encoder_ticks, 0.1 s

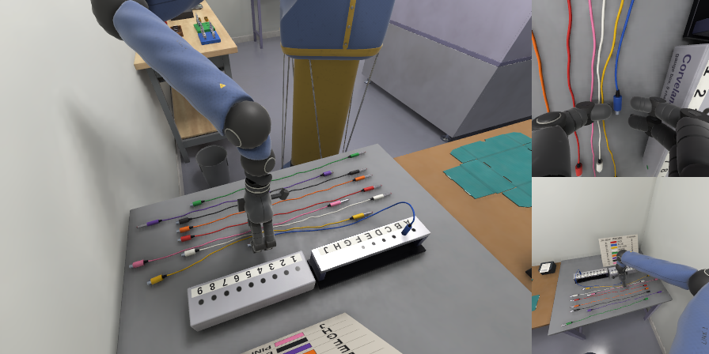R joints 83 31 -105 92 -68 -18 120, 835 -161 37, 21 -4 -98, 86 49 16, 25, tips 0 -24 159, 15 23 161, -15 23 161. Torso joints 793. Base. Camera 1154 -40 652, -66 -17 -73, -19 98 -5
2994,2406,853,3096,1276,1838,3417,25,0,-24,159,15,23,161,-15,23,161,793,0,0,2048

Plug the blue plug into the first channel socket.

2990,2395,848,3077,1271,1851,3393,25,0,-24,159,15,23,161,-15,23,160,793,0,0,2048
